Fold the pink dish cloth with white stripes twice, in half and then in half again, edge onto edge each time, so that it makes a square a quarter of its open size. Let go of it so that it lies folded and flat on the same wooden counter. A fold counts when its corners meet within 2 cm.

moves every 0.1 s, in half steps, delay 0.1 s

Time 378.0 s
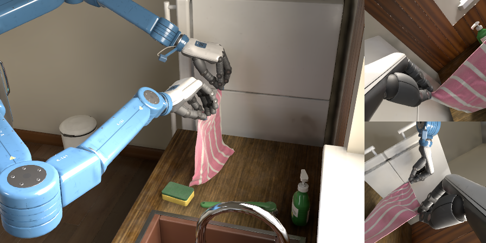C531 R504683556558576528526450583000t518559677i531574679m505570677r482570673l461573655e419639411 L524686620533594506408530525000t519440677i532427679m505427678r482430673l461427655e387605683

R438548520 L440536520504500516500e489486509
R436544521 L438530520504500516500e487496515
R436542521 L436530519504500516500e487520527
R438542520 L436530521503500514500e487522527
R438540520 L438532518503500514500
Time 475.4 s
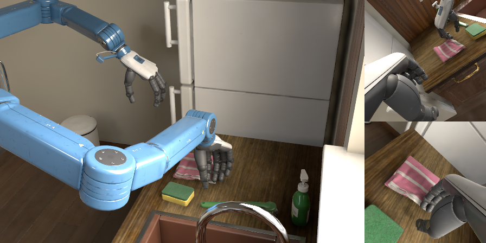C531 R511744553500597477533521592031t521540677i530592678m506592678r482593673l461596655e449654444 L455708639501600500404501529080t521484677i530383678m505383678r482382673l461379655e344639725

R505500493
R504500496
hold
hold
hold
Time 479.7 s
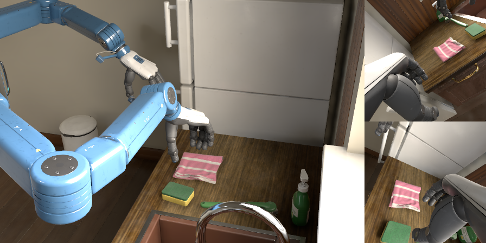C531 R489707547501600498565501576080t521516677i530617678m506617678r482617673l460621655e430640420 L455708639501600500404501529080t521484677i530383678m505383678r482382673l461379655e344639725

R486496499
hold
hold
hold
hold
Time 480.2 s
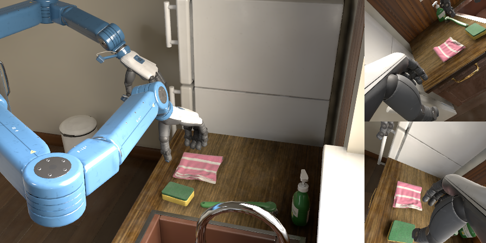C531 R487707547500600499566501575080t521516677i530617678m506617678r482617673l460621655e429640419 L455708639501600500404501529080t521484677i530383678m505383678r482382673l461379655e344639725

hold
hold
R498496500
hold
hold
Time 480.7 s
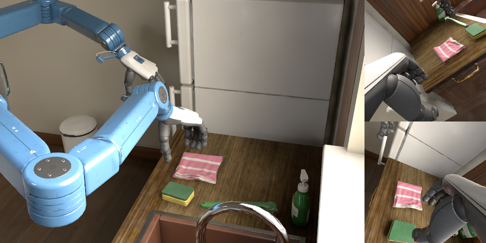C531 R487707547500600499566501575080t521516677i530617678m506617678r482617673l460621655e429640419 L455708639501600500404501529080t521484677i530383678m505383678r482382673l461379655e344639725

R496498500
hold
hold
hold
hold
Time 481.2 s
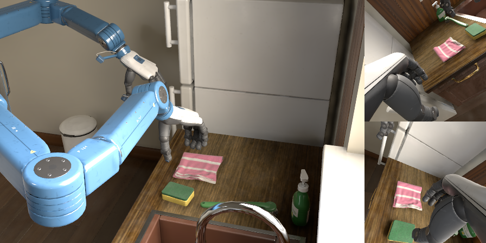C531 R487707547500600499566501575080t521516677i530617678m506617678r482617673l460621655e429640419 L455708639501600500404501529080t521484677i530383678m505383678r482382673l461379655e344639725

done
